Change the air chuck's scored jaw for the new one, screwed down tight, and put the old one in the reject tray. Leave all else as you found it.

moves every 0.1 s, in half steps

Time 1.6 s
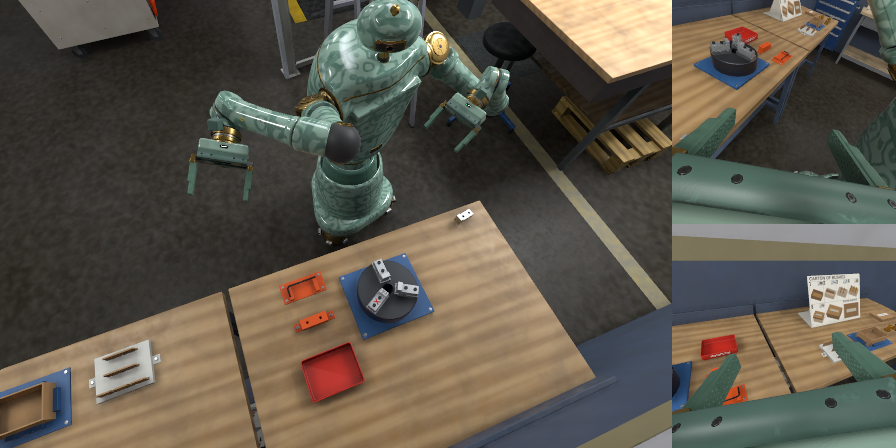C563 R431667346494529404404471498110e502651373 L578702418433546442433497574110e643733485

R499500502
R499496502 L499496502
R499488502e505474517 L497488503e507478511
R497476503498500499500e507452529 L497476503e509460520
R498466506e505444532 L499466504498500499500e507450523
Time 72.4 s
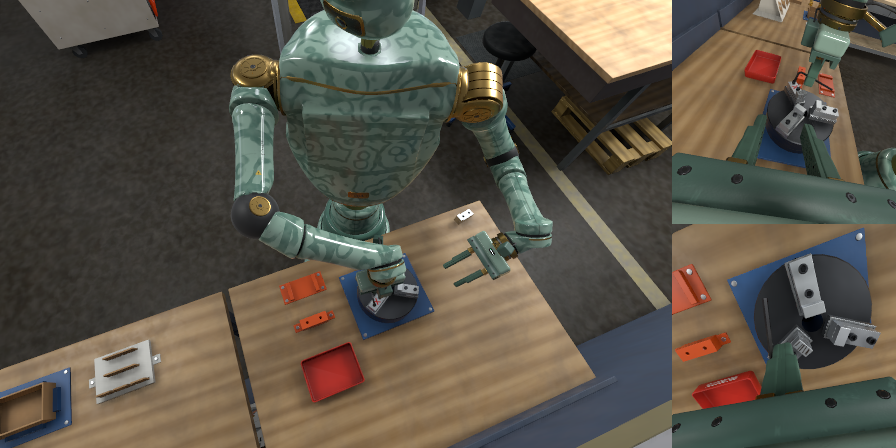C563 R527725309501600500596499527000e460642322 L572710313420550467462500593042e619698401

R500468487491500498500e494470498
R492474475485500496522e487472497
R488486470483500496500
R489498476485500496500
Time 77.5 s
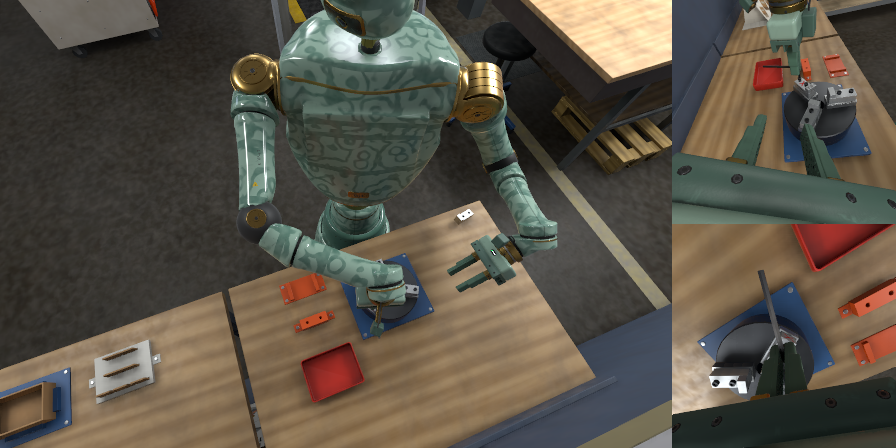C563 R527724298502600500400502496005e459656325 L572707308422552465487541590042e618700396

R499478502501522496500 L487490472431542465500e469518465
R495476503502544488500 L484494472432544463500e469516468
R489476507503566484500 L482496475432544460500e467516468
R481480511508578481500 L476498476432544460500
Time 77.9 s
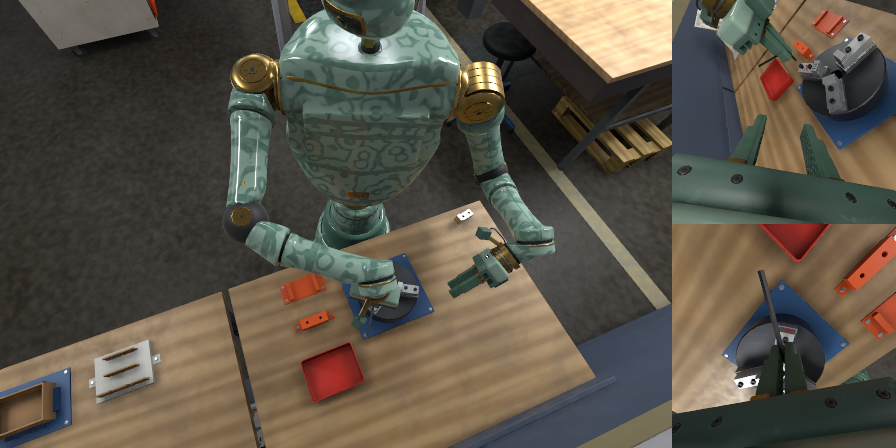C563 R525719299511599500406510533005e453653324 L569706302425555463530578555042e611703389

R477486512512582479500 L475500477432544460500
R476490514515584478500e435494507 L475502477435544460500e463514476
R476494514516584480500 L474502479436546459500e460514476
R476496514519582479500 L474504481436546459500e461512479
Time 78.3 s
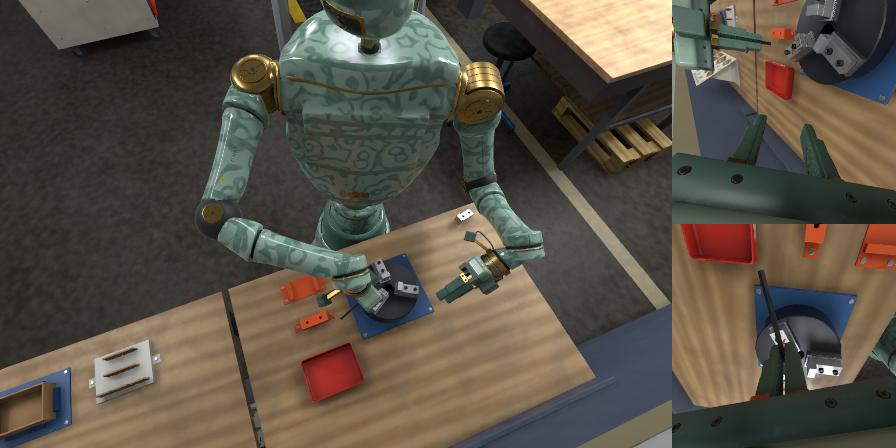C563 R520717301526596499446515583005e439652326 L563706296429558460564577499042e603707383

R474498513523582478500 L471504482436546459500e463510483
R474498513526580477500 L470506483437548457500e466508485
R476498514530580478500 L470504483437548457500e468506485
R476500514533578478500 L468506485438548455500e469506488
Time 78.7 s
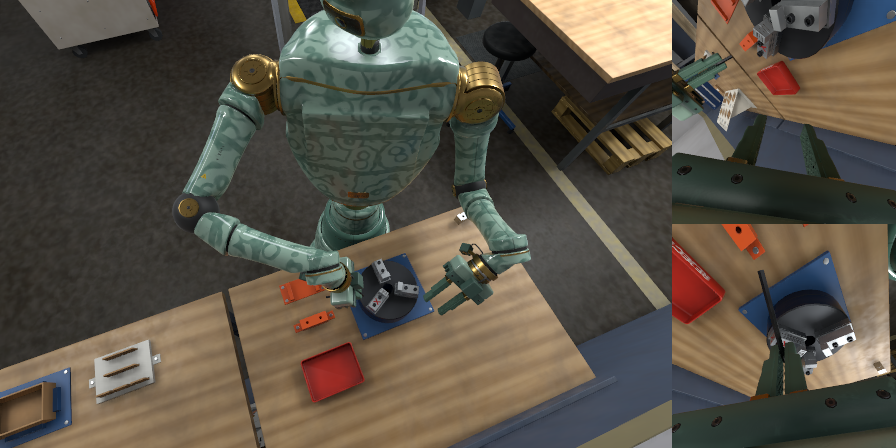C563 R514717304541591499504500600005e426654330 L556708293433561458572541444042e596708380

R476500514536576478500 L467506486440548457500e472504490
R473500514539576477500 L466506488441550455500e476502491
R473500514542574477500 L466508491442552454500e481502492
R474502513544572477500 L465508492442552454500
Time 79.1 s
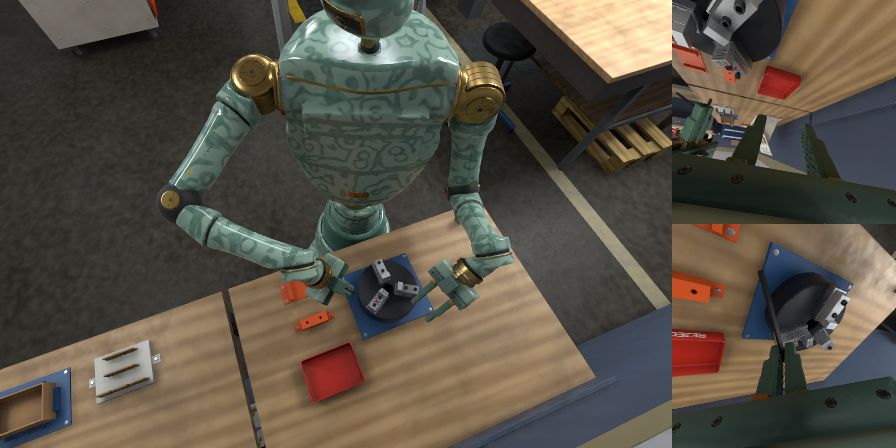C563 R509717306555583498553466578005e415657338 L549709290437564456548488413042e590709377

R476502514547570476500 L467508494442550454500
R476500514550568476500 L468510495442552454500
R475500516552566477500 L467510496445552453500
R474502513554562477500 L466510498446552452500e501500496
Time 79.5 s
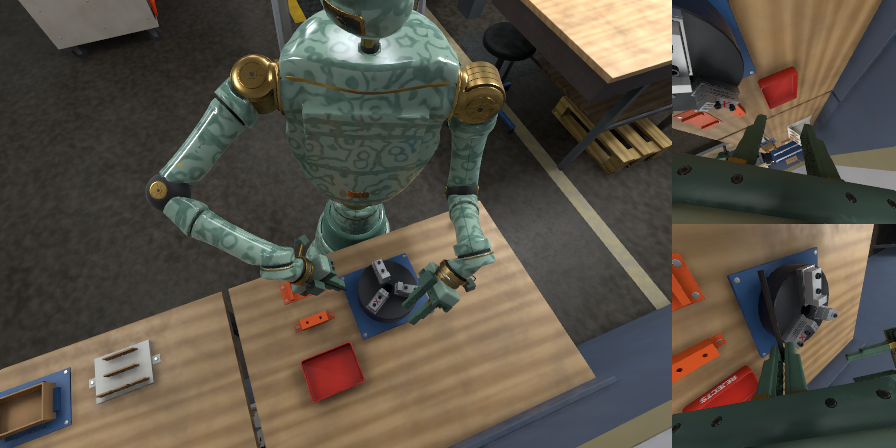C563 R503717309568574497572435525005e405660346 L542712289441566453501442418042e590709377

R474502513557560477500 L466510501446554452500e503500497
R474500513560558476500 L468510502446554452500e509496495
R476500514563556476500 L469510503449554451500e516494493
R476502514563554476500 L471510507450554450500e520494491
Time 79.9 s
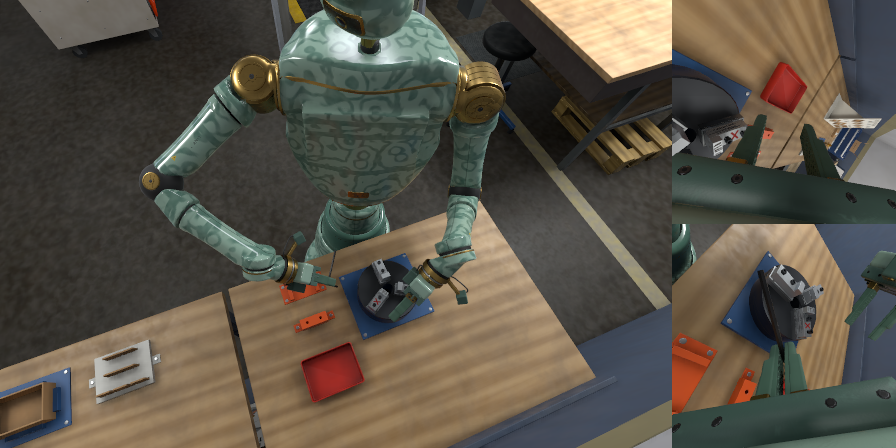C563 R497718311579562497556427462005e399661354 L534714289446568451448427456042e592708375

R476502511562548478500 L471512507450556450500e523492488
R480500509549536483500 L471512510453556450500e524490486
R487500507533524488500 L474514513453556450500e527488483
R495500503516512493500 L479514516453558450500e531488487
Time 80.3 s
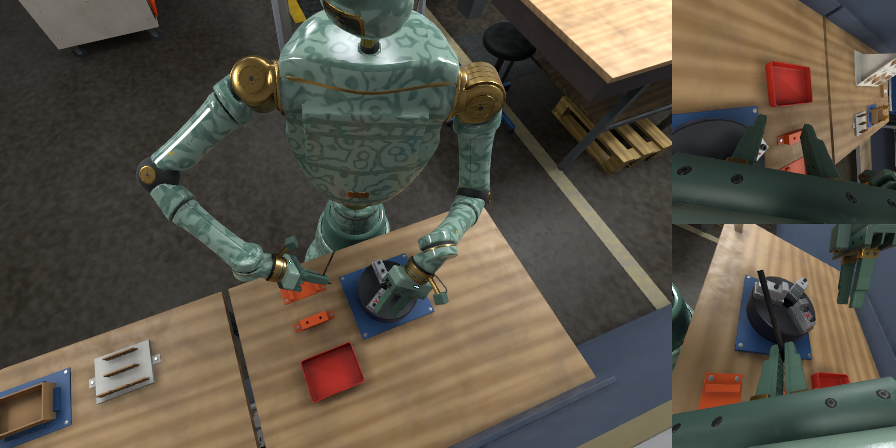C563 R493718313584554496535439429005e395663359 L529717291451570448416447509042e597706372

L483516525455558448500
L492518542457556448500
L503518557460554450500
L509516553469544462500
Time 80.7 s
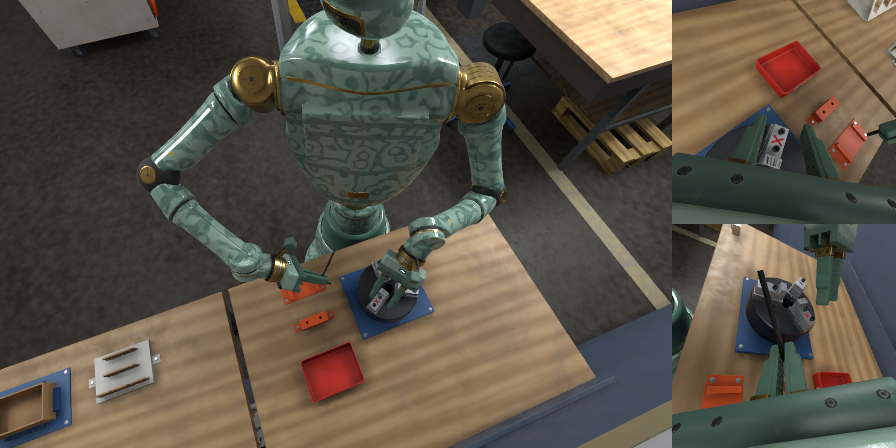C563 R493718313585553496534440428005e395663360 L528721301455571446417490555042e606703372

L508512538480530474500e530490514
L505506519490516487500
hold
hold
L500500500
